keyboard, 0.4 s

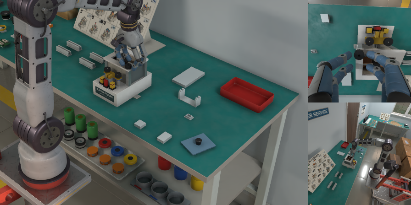R -63 946 1524, 4 100 6, -79 0 61, 34, tips 18 -25 147, 18 25 147, -18 24 146, -18 -25 147. Base. Camera 1100, 1 59 80, 100 -2 0

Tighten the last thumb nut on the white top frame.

> a4 w1 q17
